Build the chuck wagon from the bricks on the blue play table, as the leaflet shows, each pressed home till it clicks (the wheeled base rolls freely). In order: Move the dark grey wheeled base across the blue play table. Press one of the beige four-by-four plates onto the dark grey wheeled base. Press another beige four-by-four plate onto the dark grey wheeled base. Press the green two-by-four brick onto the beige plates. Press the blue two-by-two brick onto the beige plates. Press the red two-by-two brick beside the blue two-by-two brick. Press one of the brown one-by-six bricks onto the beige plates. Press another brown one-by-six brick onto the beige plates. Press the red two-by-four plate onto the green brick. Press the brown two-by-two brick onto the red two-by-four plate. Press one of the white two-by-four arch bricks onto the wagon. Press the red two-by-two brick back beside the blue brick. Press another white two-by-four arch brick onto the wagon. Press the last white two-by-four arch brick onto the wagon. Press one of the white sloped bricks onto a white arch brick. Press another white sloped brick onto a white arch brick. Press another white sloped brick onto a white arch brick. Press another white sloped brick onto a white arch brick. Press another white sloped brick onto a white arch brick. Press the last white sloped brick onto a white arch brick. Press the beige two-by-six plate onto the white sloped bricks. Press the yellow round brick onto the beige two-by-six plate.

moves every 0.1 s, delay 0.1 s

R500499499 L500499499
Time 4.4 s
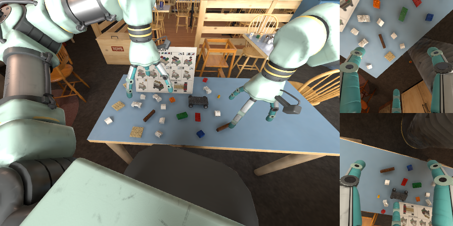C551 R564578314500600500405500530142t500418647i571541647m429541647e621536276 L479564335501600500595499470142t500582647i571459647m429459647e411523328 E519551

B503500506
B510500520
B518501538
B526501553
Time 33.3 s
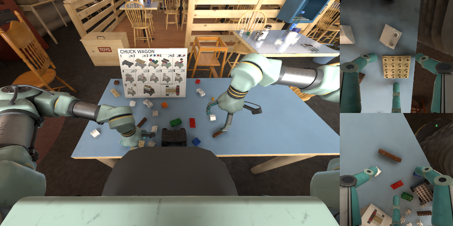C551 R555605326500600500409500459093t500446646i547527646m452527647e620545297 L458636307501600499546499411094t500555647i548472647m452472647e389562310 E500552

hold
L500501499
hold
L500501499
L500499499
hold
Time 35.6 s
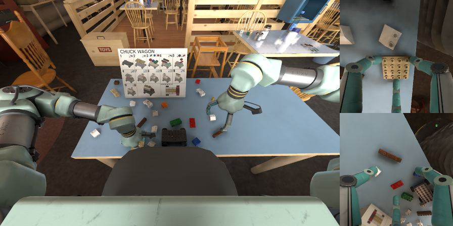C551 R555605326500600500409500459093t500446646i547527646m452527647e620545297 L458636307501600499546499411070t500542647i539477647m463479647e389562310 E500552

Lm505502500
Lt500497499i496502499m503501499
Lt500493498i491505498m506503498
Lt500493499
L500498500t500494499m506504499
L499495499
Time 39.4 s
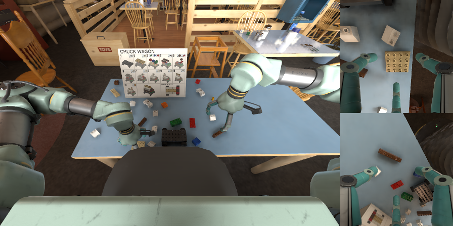C551 R555605326500600500409500459093t500446646i547527646m452527647e620545297 L458631307501600499546499411097t500557647i549472647m451472647e389558310 E500552

L500499499500499500500
L500499498500497500500
L501500497500493500500
L502500495500490500500
L502501495500487500500
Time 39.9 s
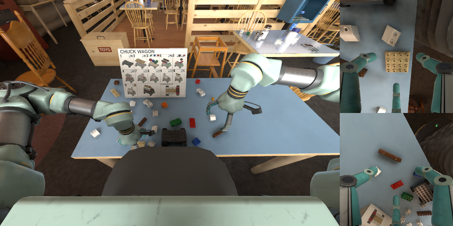C551 R555605326500600500409500459093t500446646i547527646m452527647e620545297 L458631306501600499549499413098t500557647i549472647m450471646e389559310 E500552

L502503495500485500500
L502504496500485500500
L501505498500487500500
L501506499501490500500
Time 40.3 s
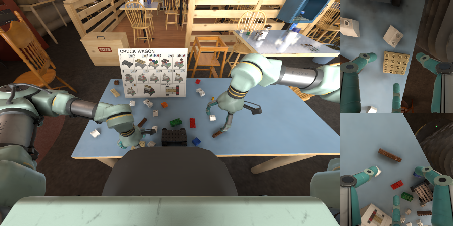C551 R555605326500600500409500459093t500446646i547527646m452527647e620545297 L459632305501600499561499421098t500557647i549472647m450471646e389561310 E500552

L500506499
L500506499
L500505499
L500504499500500500500
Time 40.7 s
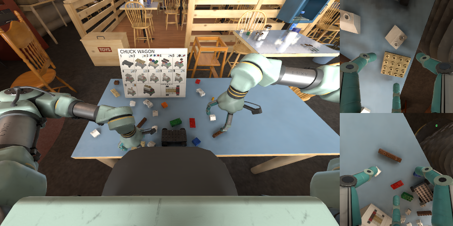C551 R555605326500600500409500459093t500446646i547527646m452527647e620545297 L459634305501600500568500426098t500557647i549472647m450471646e390564310 E500552

L500503498
L500502498
hold
hold
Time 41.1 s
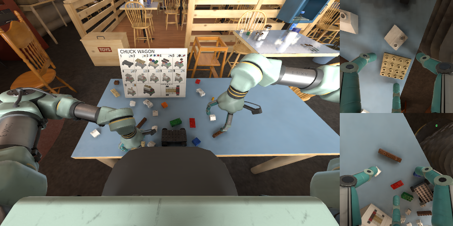C551 R555605326500600500409500459093t500446646i547527646m452527647e620545297 L459635305501600500568500426098t500557647i549472647m450471646e390565310 E500552

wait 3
L500500499
L500501499
hold
L499501499
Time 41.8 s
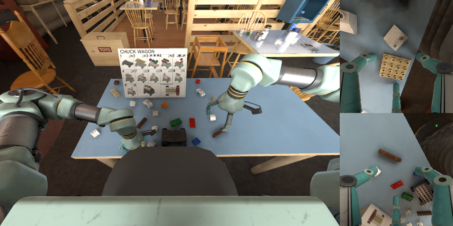C551 R555605326500600500409500459093t500446646i547527646m452527647e620545297 L459636305501600500568500426098t500557647i549472647m450471646e390565310 E500552

L499501499
L499501499
L500502499
hold
Li501499500
hold
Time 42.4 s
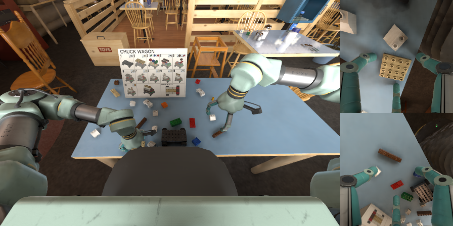C551 R555605326500600500409500459093t500446646i547527646m452527647e620545297 L459636305500600500568500426098t500557647i549472647m450471646e390565310 E500552

L499501499m500500501
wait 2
Lt500495500i496502500m505502501
Lm504502500
hold
L500500499i496502500m504502500
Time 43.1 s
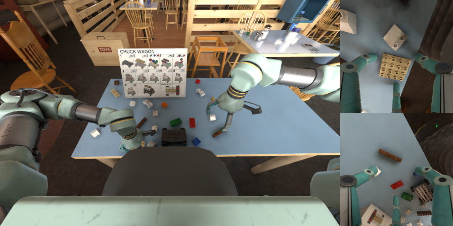C551 R555605326500600500409500459093t500446646i547527646m452527647e620545297 L459636305500600500568500426094t500553647i548473647m451472646e390565310 E500552

L500500499i495502500m505502500
Li495502500
Lt500504499i496503500m505503500
Li496503500m505503500
Lt500503500i496503500
Li496502500m505503500
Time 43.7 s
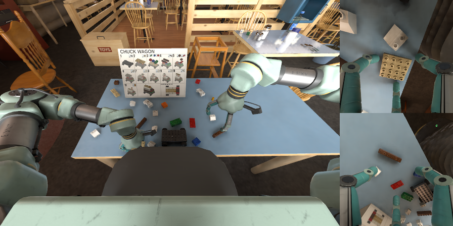C551 R555605326500600500409500459093t500446646i547527646m452527647e620545297 L459636305500600500568500426089t500555646i543475646m455474646e390565310 E500552

Li496502500
Li496502500m504503500
Li496502500m504503500
Li496502500m504503500
Li496502500m504502500
Li496502500m504502500
Li496502500m504502500
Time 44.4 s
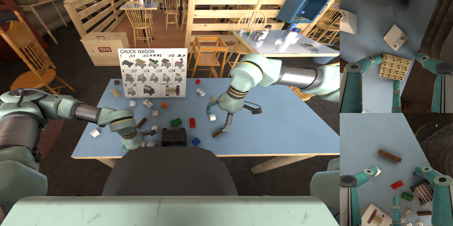C551 R555605326500600500409500459093t500446646i547527646m452527647e620545297 L459636305500600500568500426081t500556647i538478646m460478646e390565310 E500552

Li496502500m504502500
Li496502500m504502500
Li496503500m504502500
Li496503500m504502500
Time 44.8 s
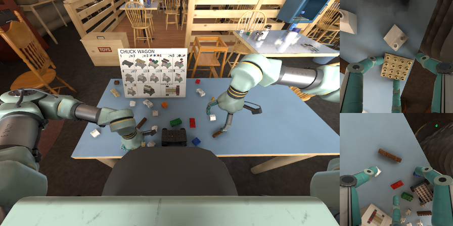C551 R555605326500600500409500459093t500446646i547527646m452527647e620545297 L459636305500600500568500426077t500556647i535480646m463479646e390565310 E500552

Li496503500m501500500
Li496502500m499499500
Li496502500
Li496502500
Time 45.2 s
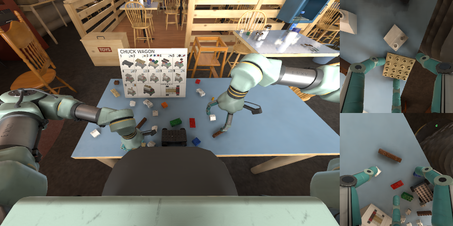C551 R555605326500600500409500459093t500446646i547527646m452527647e620545297 L459636305501600500568500426073t500556647i531482646m465480646e390565310 E500552

Li496502500
Li496502500
Li496502500
Li496502500
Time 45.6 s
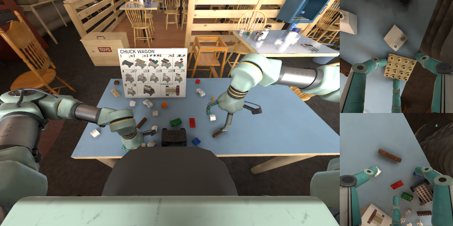C551 R555605326500600500409500459093t500446646i547527646m452527647e620545297 L459636305501600500568500426070t500556647i528484646m464480646e390565310 E500552

Li496502500
Li496502500
Li496502500
Li496502500
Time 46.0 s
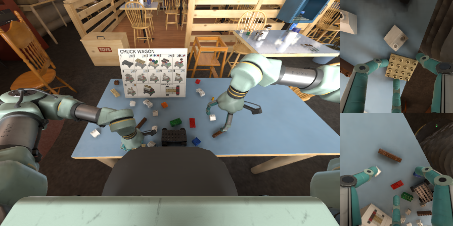C551 R555605326500600500409500459093t500446646i547527646m452527647e620545297 L459636305501600500568500426068t500556647i524486646m464480646e390565310 E500552

Li496503500
Li496503500
Li496503500
Li496502500
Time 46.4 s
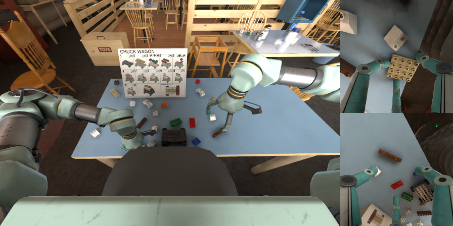C551 R555605326500600500409500459093t500446646i547527646m452527647e620545297 L459636305501600500568500426065t500556647i521488647m464480646e390565310 E500552

Li496502500
Li496502500
Li496502500
Li496502500
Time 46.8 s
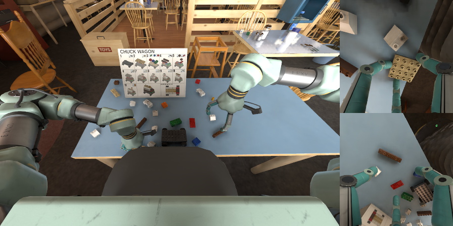C551 R555605326500600500409500459093t500446646i547527646m452527647e620545297 L459636305501600500568500426062t500556647i517490647m464479646e390565310 E500552

Li496502500
Li496502500
Li496502500
Li496502500
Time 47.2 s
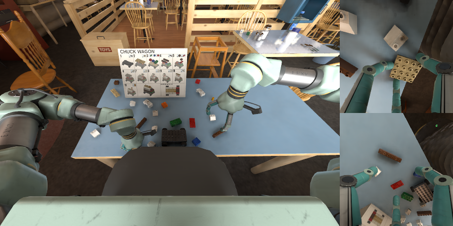C551 R555605326500600500409500459093t500446646i547527646m452527647e620545297 L459636305501600500568500426059t500556647i513492647m464479646e390565310 E500552

Li496503500
Li496503500
Li496503500
Li496502500
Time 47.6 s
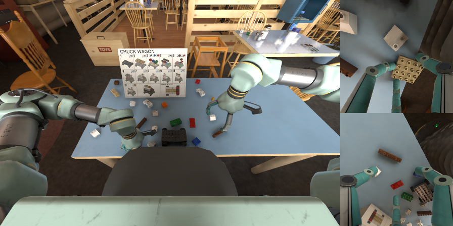C551 R555605326500600500409500459093t500446646i547527646m452527647e620545297 L459636305501600500568500426056t500556647i509495647m464479646e390565310 E500552

Lt500499500
Lt500495500i496502498m505503500
Lt500492500i494503496m508504499
Lm508505499
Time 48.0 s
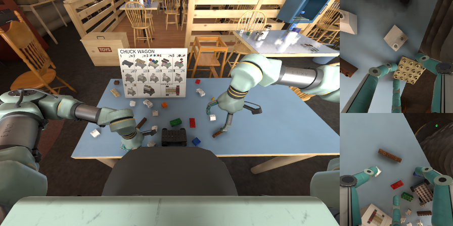C551 R555605326500600500409500459093t500446646i547527646m452527647e620545297 L459636305501600500568500426052t500555647i505497646m464479646e390565310 E500552

Lt500494500i495503498m507505499
Lm506504499
Lt500495499
Lm506504499
L500499499
Lm506505499
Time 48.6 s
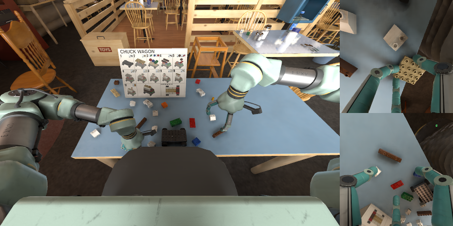C551 R555605326500600500409500459093t500446646i547527646m452527647e620545297 L459636305501600500568500426041t500549646i500500644m469481646e390565310 E500552

hold
L500498499
L500497499
L500495499t500494500i496502499m506505499
L500494499m505505499
Li496502499m505504499
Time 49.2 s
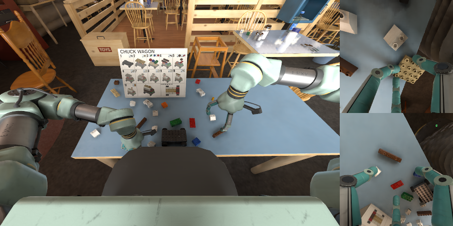C551 R555605326500600500409500459093t500446646i547527646m452527647e620545297 L459636305501600500568500426038t500548646i499501644m472483646e390565310 E500552

Lt500495500i496502499m506504499
hold
hold
Lt500495499i498501499m504503499
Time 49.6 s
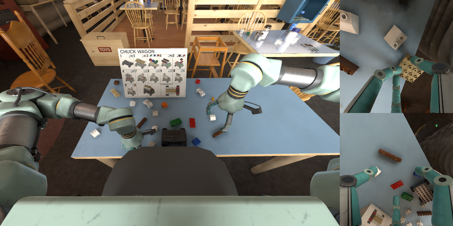C551 R555605326500600500409500459093t500446646i547527646m452527647e620545297 L459635305501600500568500426034t500543646i495503643m477486645e390564310 E500552

Lm504503499
hold
hold
L499500499t500499500m502501500
Lt500501500i502499501m499500500
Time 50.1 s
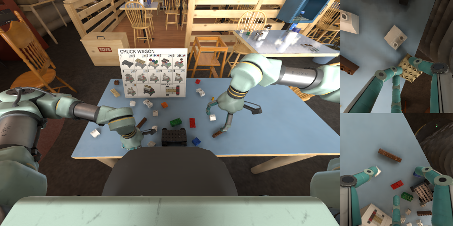C551 R555605326500600500409500459093t500446646i547527646m452527647e620545297 L459635305501600500568500426031t500539646i494504642m479487645e390564310 E500552

L499501499m500501500
Lt500499500i501500501
Lt500498500i503498500m502502500
Lt500497500i501499500
Li498501499m503502499
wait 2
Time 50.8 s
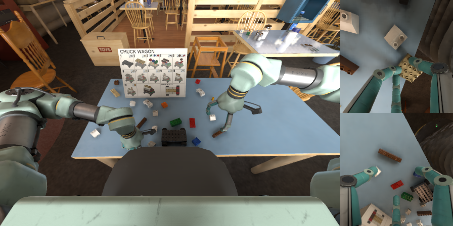C551 R555605326500600500409500459093t500446646i547527646m452527647e620545297 L459635305501600500568499426030t500539646i495503643m479487645e390564310 E500552

hold
L499501500
L498501501
L498501502
L497501503
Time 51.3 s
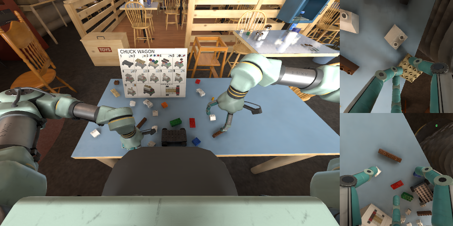C551 R555605326500600500409500459093t500446646i547527646m452527647e620545297 L459635305501600500568499426031t500539646i493504642m480488645e389564310 E500552

L497501504
L496501505
L496501506
L496501506
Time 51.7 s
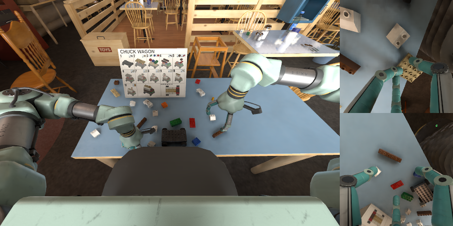C551 R555605326500600500409500459093t500446646i547527646m452527647e620545297 L458635306501600499568499426031t500540646i493504642m481488644e389564309 E500552

L496501506
hold
hold
hold
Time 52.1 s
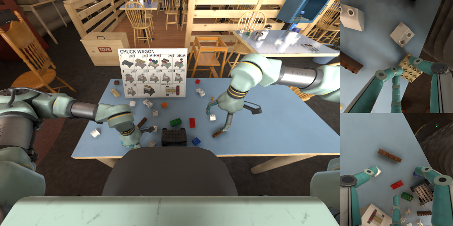C551 R555605326500600500409500459093t500446646i547527646m452527647e620545297 L457635308501600499568499426031t500540646i493504642m481488644e388563309 E500552

hold
L498501501
L496501502
L494501504
L491500505
L489501506
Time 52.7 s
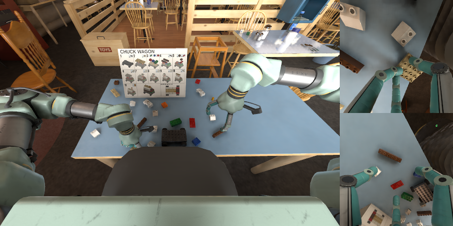C551 R555605326500600500409500459093t500446646i547527646m452527647e620545297 L456635308501600499568499426031t500540646i493504642m481488644e387563308 E500552

L488501506
L488502507t500497500i504498501
L488502508i500500501
L488502508
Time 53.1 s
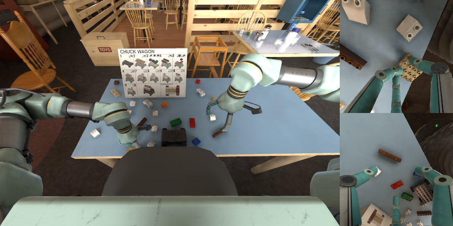C551 R555605326500600500409500459093t500446646i547527646m452527647e620545297 L453635310501600499568499426030t500539646i493504642m481488644e384562306 E500552

L488502508i499501500
L487502508m501501500
L488501509
L488501509
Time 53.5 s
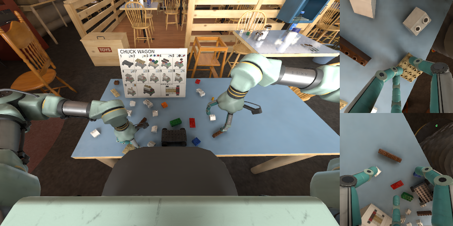C551 R555605326500600500409500459093t500446646i547527646m452527647e620545297 L450635313501600499568499426030t500540646i493504642m481489644e381561304 E500552

L488501509
L487500508
L487500507
L488500507t500496500i502499500
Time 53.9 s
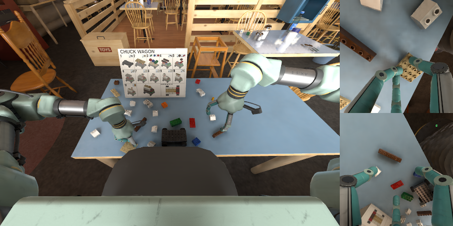C551 R555605326500600500409500459093t500446646i547527646m452527647e620545297 L447635316501600499568499426030t500539646i493504642m482489644e379560302 E500552

L488500507i503498500m501501500
L488500507i499500500
L488501507
L488501507i498501500
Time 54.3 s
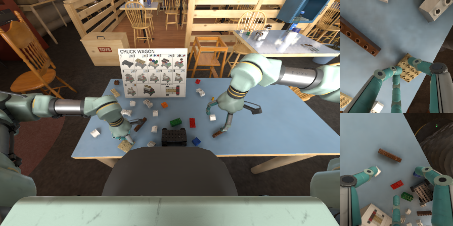C551 R555605326500600500409500459093t500446646i547527646m452527647e620545297 L443635318501600500568499426027t500537646i495503642m482489644e377559299 E500552

L488500508
L488500508
L488500508
L489501507
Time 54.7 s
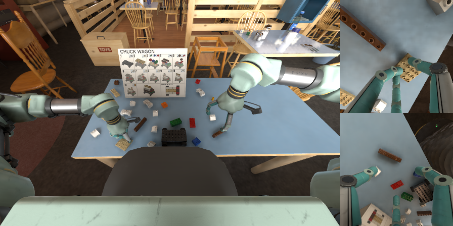C551 R555605326500600500409500459093t500446646i547527646m452527647e620545297 L440635320501600500568499426028t500537646i493504642m482489644e375558298 E500552

L489501506
L491501505
L493501504
hold
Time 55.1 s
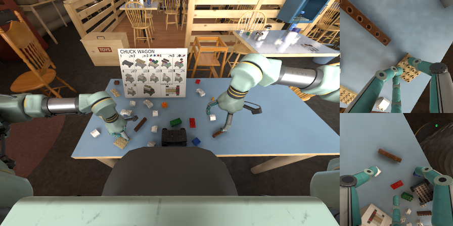C551 R555605326500600500409500459093t500446646i547527646m452527647e620545297 L437635322501600500568499426028t500537646i493504642m482489644e374558296 E500552

hold
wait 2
L499498500
L499495500
L499491500
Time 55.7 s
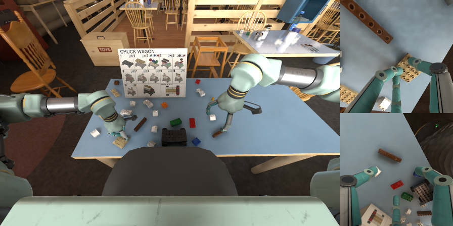C551 R555605326500600500409500459093t500446646i547527646m452527647e620545297 L436635323501600499568499426028t500537646i493504642m482489644e373558296 E500552

L499488499i505497501
L500489499t500498500i504498501m502501500
L500499499t500498499i503498500
hold
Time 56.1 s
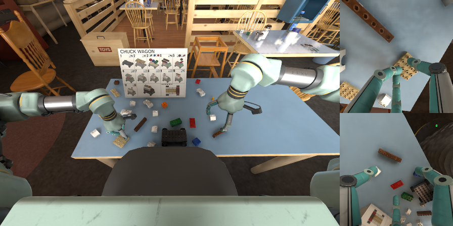C551 R556605326500600500409500459093t500446646i547527646m452527647e620545297 L436632323501600500568500426024t500535646i496502643m483490644e373556295 E500552

hold
hold
hold
Lt500501501i507496504m497498502
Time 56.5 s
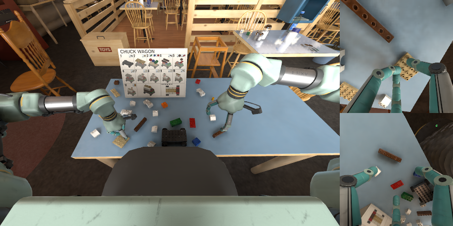C551 R556605326500600500409500459093t500446646i547527646m452527647e620545297 L436633323501600500568499426021t500534645i497502642m484491644e373557295 E500552

L500499499500499500500t500496501i521488505m490494502
L500498498500497500500t500505502i536480504m483490502
L499498498500493500500t500514501i537479501m478488501
L499498497500489500500t500522500i533481499m477487500
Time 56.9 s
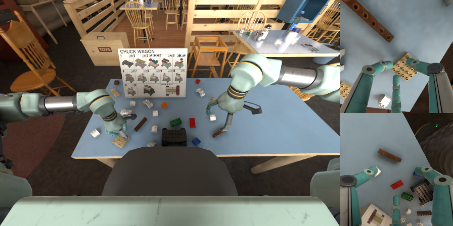C551 R556605326500600500409500459093t500446646i547527646m452527647e620545297 L436633323501600500569499428046t500536647i521488647m472484647e373557295 E500552

L498498497500484500500i520488499
L498498497500481500500
L497498496500478500500
L497498496500477500500
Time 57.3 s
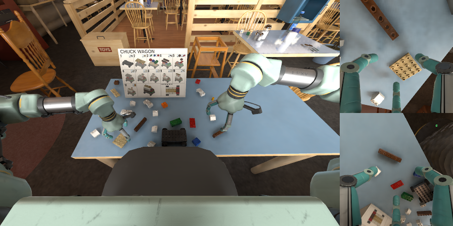C551 R556605326500600500409500459093t500446646i547527646m452527647e620545297 L435633322501600500580499440092t500555646i547473647m453473647e373557294 E500552

L496498495500476500500
L497497496500475500500
L497498496500475500500
L496498496500475500500
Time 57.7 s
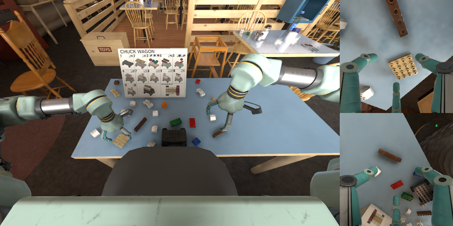C551 R556605326500600500409500459093t500446646i547527646m452527647e620545297 L434632321501600500593499463093t500555646i547473646m453473646e371559293 E500552

L496499496500476500500
L496498496500476501500
L496499496500476501500
L497499495500476500500
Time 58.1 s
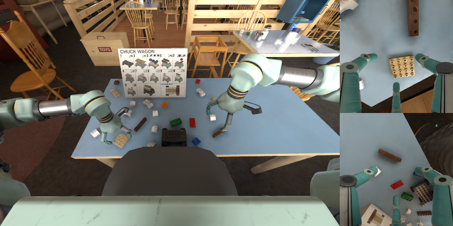C551 R556605326500600500409500459093t500446646i547527646m452527647e620545297 L433632321500600500599500489093t500555646i547473646m453473646e370560291 E500552

L497500495500476500500
L497500495500476500500
L497500496500475500500
L496501495500475500500
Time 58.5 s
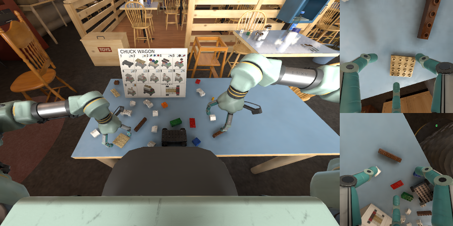C551 R556605326500600500409500459093t500446646i547527646m452527647e620545297 L432632319500600500599500515093t500555646i547473646m453473646e369562289 E500552

L496501496500476500500
L497501495500477500500
L497501496500480501500
L498500496500483501500
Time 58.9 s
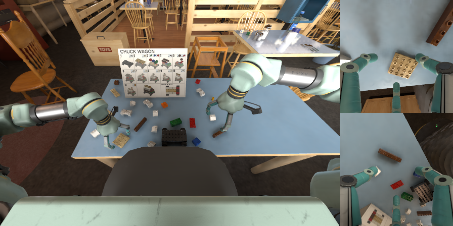C551 R556605326500600500409500459093t500446646i547527646m452527647e620545297 L431633318500600500592500540093t500555646i547473646m453473646e368563288 E500552

L498500497500487500500
L499499498500492500500
hold
hold
